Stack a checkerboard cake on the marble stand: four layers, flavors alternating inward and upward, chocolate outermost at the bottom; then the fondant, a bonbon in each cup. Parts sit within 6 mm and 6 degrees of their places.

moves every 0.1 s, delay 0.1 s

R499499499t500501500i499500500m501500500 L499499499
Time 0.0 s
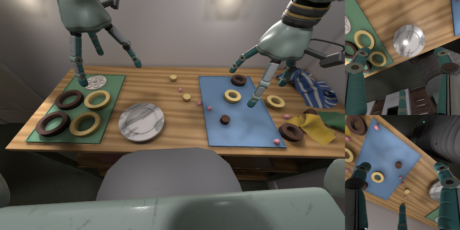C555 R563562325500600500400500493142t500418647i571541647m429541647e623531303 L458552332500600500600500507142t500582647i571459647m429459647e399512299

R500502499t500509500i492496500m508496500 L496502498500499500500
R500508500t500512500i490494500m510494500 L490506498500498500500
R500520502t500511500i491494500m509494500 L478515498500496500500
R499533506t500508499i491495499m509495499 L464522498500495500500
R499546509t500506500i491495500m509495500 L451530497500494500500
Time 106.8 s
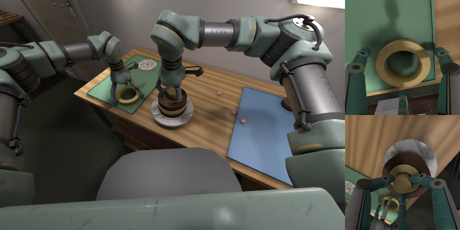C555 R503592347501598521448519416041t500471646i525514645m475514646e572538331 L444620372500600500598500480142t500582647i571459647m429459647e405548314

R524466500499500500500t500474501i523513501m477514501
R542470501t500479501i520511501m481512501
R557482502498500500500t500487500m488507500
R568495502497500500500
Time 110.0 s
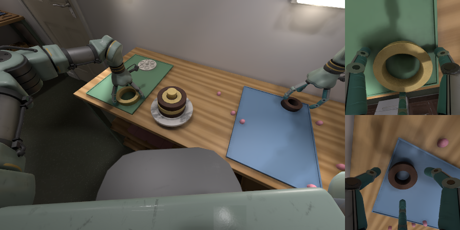C555 R654612360499600500448500415106t500439647i553530647m447531647e634549291 L443622372500600500598500480142t500582647i571459647m429459647e404549314

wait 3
R498498499 L499499499
R496498499 L498499499
hold
L498499498
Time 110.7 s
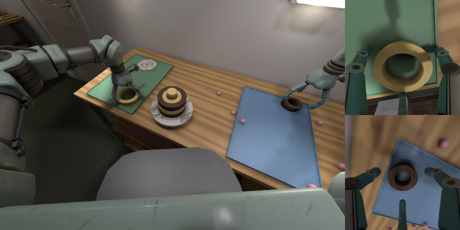C555 R654613360500600500448500415106t500439647i553530647m447531647e635549291 L443622372500600500598500480142t500582647i571459647m429459647e404549314

hold
hold
hold
R499504499
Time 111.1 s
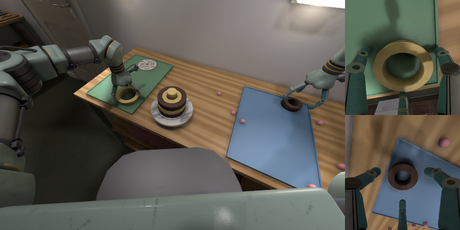C555 R654613360500600501448500415106t500439647i553530647m447531647e635549291 L443622372500600500598500480142t500582647i571459647m429459647e404549314

R499511499 L499499499
R499519499
R499522498
R498520498
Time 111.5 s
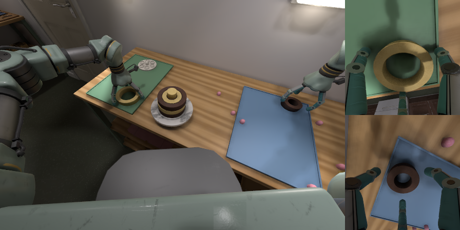C555 R654618360500600500448500415106t500439647i553530647m447531647e634552292 L443622372500600500598500480142t500582647i571459647m429459647e404549314

R498514498
hold
R499502498
hold
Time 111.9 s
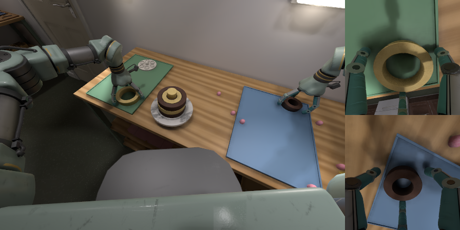C555 R654622360500600500448500415106t500439647i553530647m447531647e634554292 L443622372500600500598500480142t500582647i571459647m429459647e404549314

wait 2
Rt500504500i497498500m502498500 Lt500495500i496502500m504502500
Rt500512500i490494500m509495500 Lt500488500i489506500m511506500
Rm509494500 Lt500488500
Rt500508500i490494500m510495500 Lt500490499i491505499m509505499
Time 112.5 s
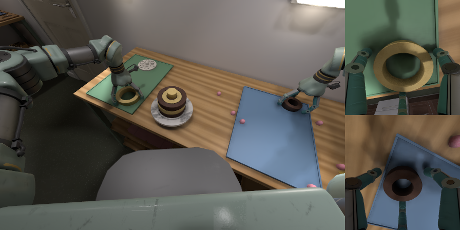C555 R654622360500600500448500415098t500444647i550529647m450529647e634554292 L443622372500600500598500480137t500577647i566462647m433462647e404549314

Rt500504500i496498500m504498500 Lt500500501i498501501m503502501
Rt500503500i496498500m504498500 Lt500491503i486509503m515509503
Rt500499500i499499500m501499500 Lt500479502i471517501m530517501
Rt500505499i491495498m509495498 Lt500471500i462522497m538522497
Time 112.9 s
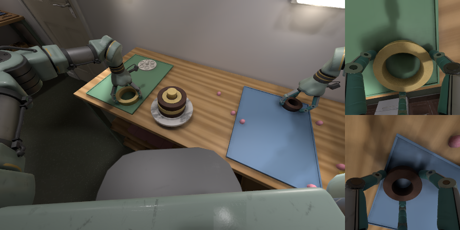C555 R654622360500600500448500415080t500452647i542524647m457525647e634554292 L443622372500600500598500480119t500569648i558467648m442467648e404549314

Rt500513498i481489496m519489496 Lt500472500m537521497
Rt500519496i474486493m526486493 Lt500474501i464520498m536520498
R498496499t500516497i478488495m522488495 L499498499t500477501i467519499m533519499
R498490499t500512498i482491496m518491496 L499493499t500479501i470517499m530517499
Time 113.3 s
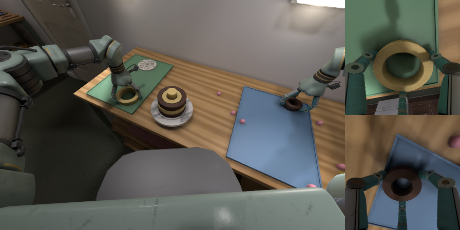C555 R654622360500600500448500415076t500454646i540522646m459523646e634554292 L443622372500600500598500480117t500567648i557467648m443467648e404549314

R495482499t500509499i486493498m514493498 L499485499t500481501i473515500m527515500
R485471498t500507499i488494498m512494498 L500470500t500482501i475514500m525514500
R472463497t500506500i490495499m510495499 L501456502t500483501i476513501m524513501
R455462496m510496499 L501443506t500484501i477513501m523513501
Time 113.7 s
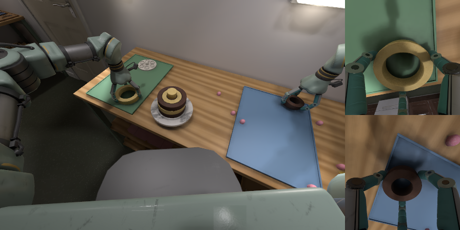C555 R652617360500600501448500415077t500453646i540522646m459523646e636550289 L443617372500600500598500480117t500568648i558467648m443467648e404545314

R443466495i491495499m509496499 L501437509t500485501i478512501m522512501
R435472495t500506499m510496499 L501435512i479512501
R433476495e497487504 L503437513m521512501
R432479494e495490508 L503444511
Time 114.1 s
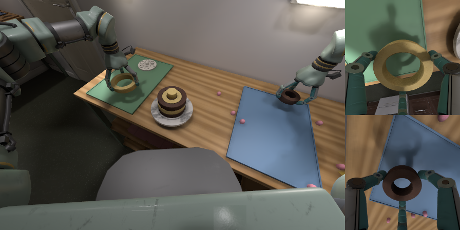C555 R637607359500600501448501415077t500453647i540522647m459523647e637547287 L443600375500600500598500480118t500568648i558467648m442467648e407536314

R432481492e494491509 L503453508t500486501m521511501
R432481492i489495498m510495498 L501466505
R432480492 L500476502
R432480494 L499487500
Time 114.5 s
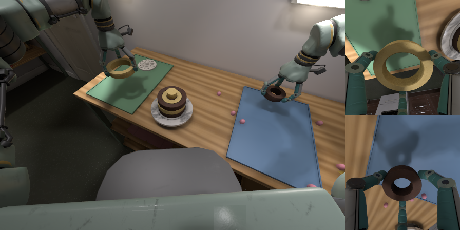C555 R612601356500600501448501415077t500453647i540522647m459523646e635544290 L444583379500600500598500480118t500568648i558467648m442467648e414526315

R431481495
R430482496
R430483497
R431483497
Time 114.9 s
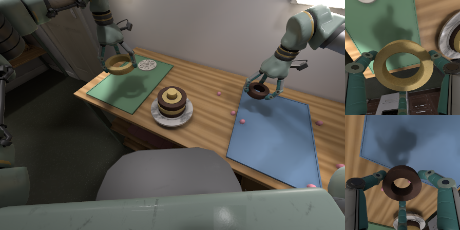C555 R589595355500600501448501415077t500453647i540522647m459523646e629541298 L445581379500600500598500480118t500568648i558467648m442467648e415525315

R433482496
R433482494
R432481492
R431482491
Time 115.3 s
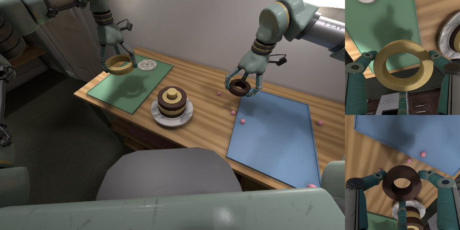C555 R567589353500600501448501415077t500453647i540522647m459523646e619538309 L445581379500600500598500480118t500568648i558467648m442467648e415525315

R431482491
R432482492
R431481493
R431481493t500507499m510494499
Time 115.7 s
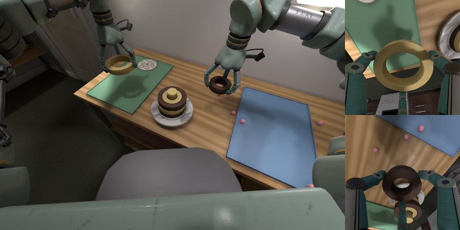C555 R545584351500600501448501415077t500453647i540522646m459523646e604534319 L445581379500600500598500480118t500568648i558467648m442467648e415525315

R431481493
R430484494
R431487494500500500500
R435495494
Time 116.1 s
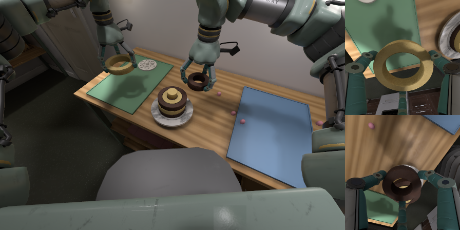C555 R525579349500600500448500415077t500453646i540522646m459523646e590531325 L445581379500600500598500480118t500568648i558467648m442467648e415525314

R443502494
R460513495
R477519497
R492518499
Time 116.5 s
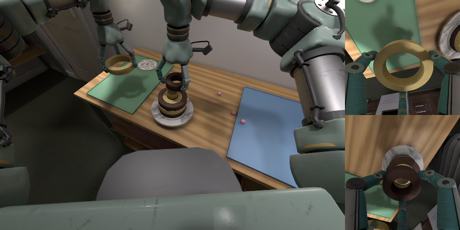C555 R504580347501600500448501415077t500453646i540523646m459523646e571532330 L445581379500600500598500480118t500568648i558467648m442467648e416525314

R499513499
hold
hold
hold
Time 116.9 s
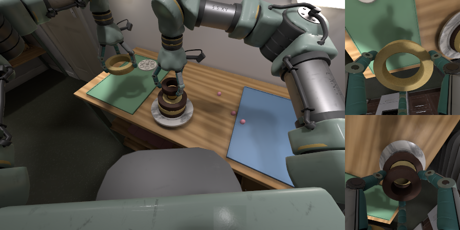C555 R503584347500600500448500415077t500453646i540522646m459523646e570534331 L445581379500600500598500480118t500568648i558467648m442467648e415525314

hold
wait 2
R502499499 L502498499
Lt500485502i480511501m520510501
R502499499 L502498498
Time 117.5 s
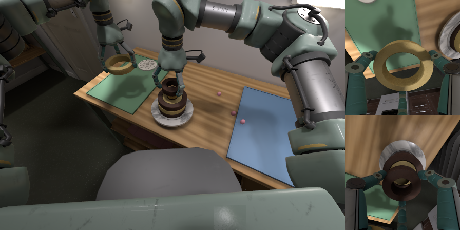C555 R503585347500600500448500415077t500453646i540522646m459523646e571534331 L445581379500600500598500480118t500568648i558467648m442467648e416525315

hold
hold
Li479512501m521511501
hold
hold
Ri491494498
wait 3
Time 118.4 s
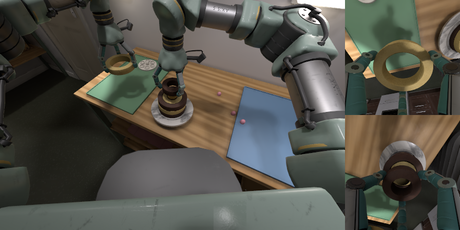C555 R503585347500600500448500415077t500453646i540522646m459523646e571534331 L445581379500600500598500480118t500568648i558467648m443467648e416525314

R501500498
R500502498
R500504497
R500505498
R500506498
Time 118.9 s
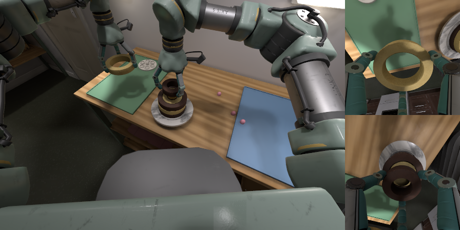C555 R503586347500600500448500415077t500453646i540522646m459523646e571535331 L445581379500600500598500480118t500568648i558467648m443467648e416525314

R500506499
R501507498
R501507499
R501507499
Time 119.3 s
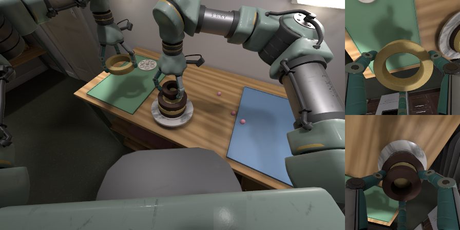C555 R503589347500600500448500415077t500453646i540522646m459523646e571537331 L445581379500600500598500480118t500568648i558467648m443467648e416525314

R500506499
R500505499
R499505499
R500505499
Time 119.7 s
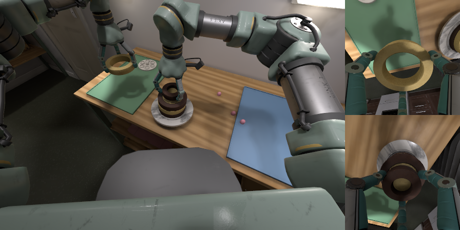C555 R503591347500600500448500415077t500453646i540522646m459523646e571539331 L445581379500600500598500480118t500568648i558467648m443467648e416525314

R500505498
R500506498
R500506498
R500506499
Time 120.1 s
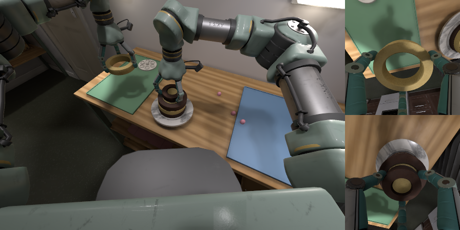C555 R503593347500600500448500415077t500453646i540522646m459523646e571540332 L445581379500600500598500480118t500568648i558467648m443467648e416525314

hold
R501498499t500508499i489494499
hold
hold
hold
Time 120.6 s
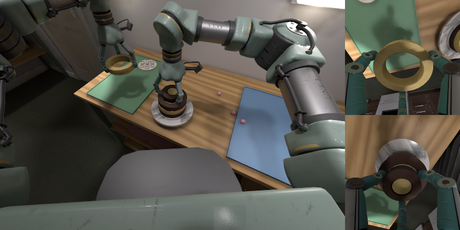C555 R503594347500600501448501415077t500453646i540522646m459523646e571541332 L445580379500600500598500480118t500568648i558467648m443467648e416525315

R501499498
hold
Rt500506499i492495498m508495499
Rt500502500i497498500m503498500
R500498499t500499500i501500500m499500500
Rt500498500i502501500m498501500
R500497499t500497500i503502500m497502500
R501491499t500496500i503502500m497502500
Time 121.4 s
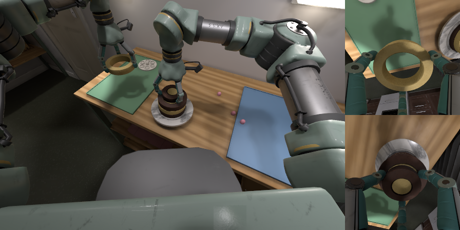C555 R503594347500600500448500415080t500451646i541523647m458523647e571540332 L445581379500600500598500480118t500568648i558467648m443467648e416525315

R502483499t500492500i509506500m493505500
R507469498500499500500i507505500
R515459497500497500500 L501498498
R532460496500496500500 L505498495
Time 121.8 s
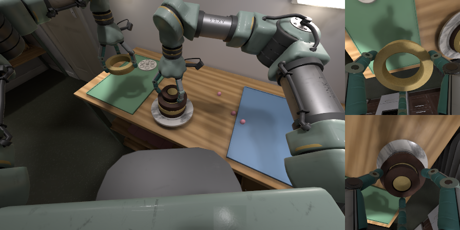C555 R503589347500600500448500415095t500444646i548527647m452527647e571538331 L445581379500600500598500480118t500568648i558467648m443467648e416524314

R549470495500495500500i501501500 L512497491
R563486493500494500500 L524497485
R570498492500494500500 L536496479
R572508491499494500500 L548496473
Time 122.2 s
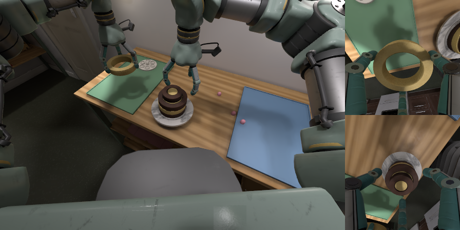C555 R516579346500600501452501412099t500442646i550529647m450528647e583530327 L448580377500600500598500480118t500568648i558467648m443467648e416524314

R572513492499494500500 L554495469
R571515492499493500500 L558495467
R569515492500493500500 L559496466
R569514491500492500500 L560497465
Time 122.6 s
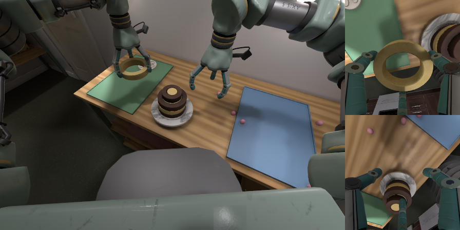C555 R540582344500600500459500409099t500442646i550529647m450528647e604533318 L464579369500600500598501480118t500568648i558467648m443467648e418522315

R569514492500493499500 L558498465
R569514492500492499500 L557498465
R568515493500493499500 L556498466
R567515492500492500500 L552501468
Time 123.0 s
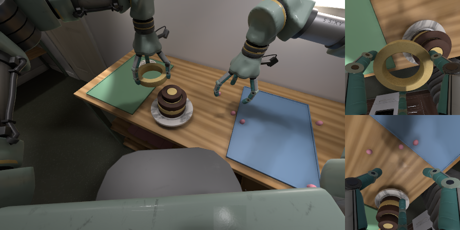C555 R565588342500600500468500405099t500442646i550529647m450528647e625537302 L486579357499600500598501480118t500568648i558467648m443467648e429521318

R567515492500492500500 L547505471
R568514493500492500500 L533511478
R567513493500492499500 L520515486
R568513494500493499500 L507514493
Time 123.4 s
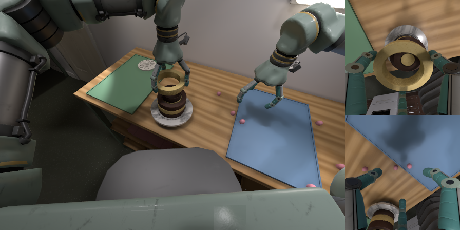C555 R585593341499600500476499403099t500442646i550529647m450528647e634540290 L500581349499600500598501480118t500568648i558467648m443467648e436522320

R568513494500492499500 L501510497
R568513493501493499500
R568513491501492499500 L499501499
R567513490501493499500
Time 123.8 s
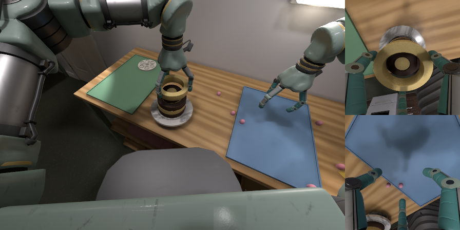C555 R611599339499600500485500401099t500442646i550529647m450528647e643545274 L502585348500600500598500480118t500568648i558467648m443467648e437524321

R568514490500493499500 L499499499
R568515492500493500500
R569516493500493500500
R569516493500493499500
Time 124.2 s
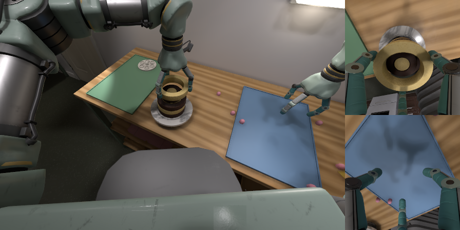C555 R630603337499600500492500400099t500442646i550529647m450528647e645548268 L502585348500600500598500480118t500568648i558467648m443467648e437525321

R568516492500493499500
R566515491500494499500
R565514491500494499500
R558511493501495499500
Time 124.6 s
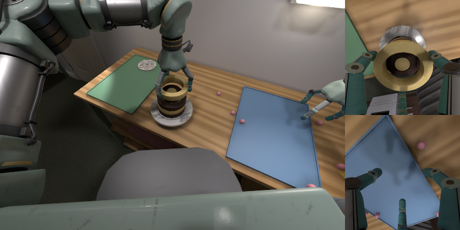C555 R653609335499600499500499400099t500442646i550529647m450528647e646550265 L502585348500600500598500480118t500568648i558467648m443467648e437525321

R550509495501495499500
R537506496501496499500
R525504497
R513501497
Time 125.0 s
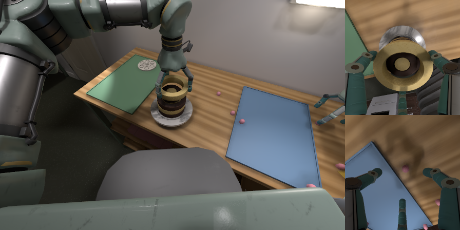C555 R671613334499600500506500400099t500442646i550529647m450528647e645550268 L502585348500600500598500480118t500568648i558467648m443467648e436525321

R506499498 Lt500484502i478512501m521512501
hold
hold
hold
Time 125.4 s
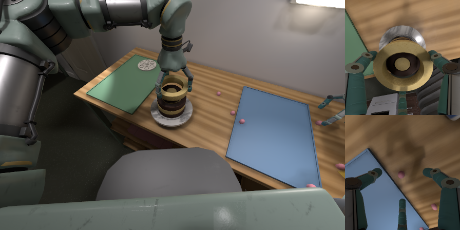C555 R675614334500600500507500400099t500442646i550529647m450528647e645551269 L502585348500600500598500480118t500568648i558466648m442467648e436525321

Lt500483501i477514501m523512501
hold
R497498499
R496498499 L498498499
hold
Lt500484501i477513501m521512501
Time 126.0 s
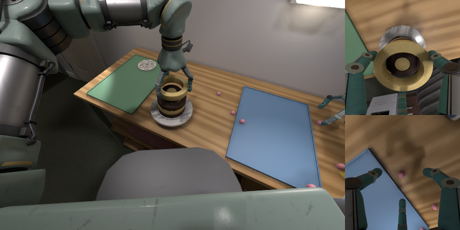C555 R675614334500600500507500400099t500442646i550529647m450528647e645551269 L502585348500600500598500480118t500568648i558466648m443467648e436525321

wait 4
Li479513501
hold
hold
Rt500506500i496498500m505498500
R499499499t500513500i490494500m511494500
R499501499i490494500
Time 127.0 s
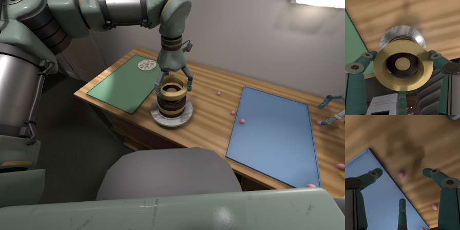C555 R674614334500600500507500400090t500448646i547527647m454527647e645551269 L502585348500600500598500480118t500568648i558466648m443467648e436525321

R499502499i490494500m510494500
R499502499t500510500i490494500m510494500
R499502500t500511500i489494500m510494500 Lt500485501m520511501
R498502500t500511500i489494500m510494500
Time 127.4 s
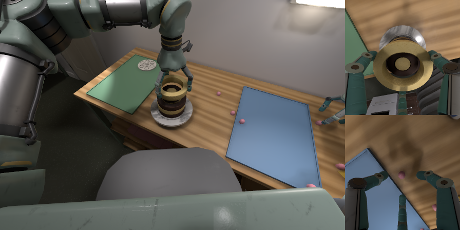C555 R675615334500600500507500400066t500459647i536521647m465520647e645551269 L502585348500600500598500480118t500568648i558466648m443467648e436524321

R498503500t500502500i498499500m502499500
R498503499t500508498i489494497m511494497
R499503499t500504500i496498500m504498500
R499502499
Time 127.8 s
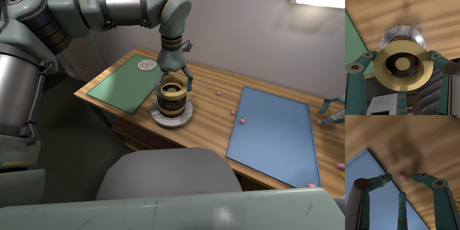C555 R674617334500600500507500400046t500468646i526515646m474515646e645551269 L502585348500600500598500480118t500568648i558466648m443467648e436524321

R499502500t500503500i496497499m504498499
R499502500t500513496i484490493m516491493
R499502500t500503499i495497498m505497498
R499502499t500497501i505503502m495503502
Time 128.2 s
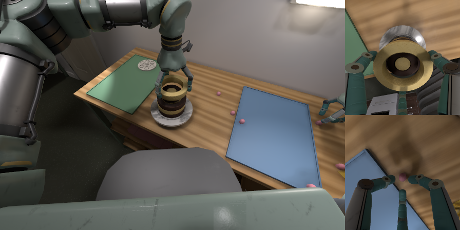C555 R675618334500600500507500400022t500478644i515509643m485509642e644552270 L502585348500600500598500480118t500568648i558466648m443467648e436525321

R499502499
R499502498m493504503 L498499498
R499502498 L497501497
R499503498 L496503497
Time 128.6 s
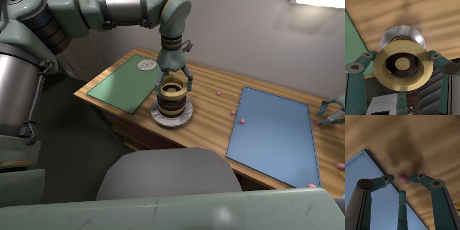C555 R675620334500600500507500400041t500471646i525514646m475514647e644552270 L502585348500600500598500480118t500568648i558466648m443467648e436525321

R499503498 L496504497
R499503499 L497505498
R498502499 L498505499
R498502499 L498505499
